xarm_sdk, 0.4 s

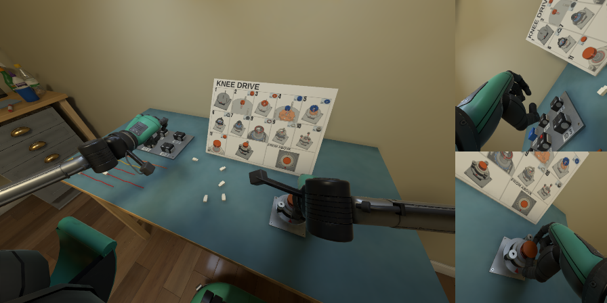R 383 -47 73, 5 -1 -100, 99 -16 5, 16, tips 16 25 106, 17 66 108, 6 45 62, -10 43 56, -22 42 51. L 457 434 141, 63 34 -70, -78 24 -58, 9, tips 18 -30 107, 18 -64 108, 6 -44 74, -10 -40 66, -21 -39 59. Base. Head 22 36. Camera 135 32 452, 67 30 -68, 37 -93 -5
right.set_servo_cartesian([383.0, -47.4, 73.2, 177.1, 0.3, 80.7])
right.set_gripper_position(141)
right.move_thumb(16.0, 24.9, 106.5)
right.move_index(17.3, 66.3, 107.7)
right.move_middle(6.0, 45.3, 62.5)
right.move_ring(-9.9, 42.6, 55.8)
right.move_little(-22.0, 42.2, 50.6)
left.set_servo_cartesian([456.9, 434.2, 141.3, -140.7, 24.6, -88.6])
left.set_gripper_position(79)
left.move_thumb(17.6, -29.9, 106.7)
left.move_index(17.6, -63.9, 108.0)
left.move_middle(5.7, -43.8, 74.1)
left.move_ring(-10.2, -40.3, 66.1)
left.move_little(-21.5, -38.8, 59.4)
base.move(0.0, 0.0, 0.0)
head.move(22.0, 35.9)

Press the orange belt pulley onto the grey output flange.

right.set_servo_cartesian([383.1, -45.1, 73.9, 177.1, 0.3, 80.6])
right.set_gripper_position(133)
right.move_thumb(16.4, 23.8, 106.6)
right.move_index(17.3, 67.1, 107.7)
right.move_middle(6.0, 44.9, 62.7)
right.move_ring(-10.4, 42.1, 56.4)
right.move_little(-21.2, 41.8, 51.0)
left.set_servo_cartesian([457.2, 435.1, 140.7, -140.7, 24.6, -88.6])
left.set_gripper_position(77)
left.move_thumb(18.2, -29.8, 106.6)
left.move_index(17.6, -64.1, 108.0)
left.move_middle(5.7, -43.8, 74.2)
left.move_ring(-10.4, -40.5, 65.5)
left.move_little(-21.2, -38.9, 59.1)
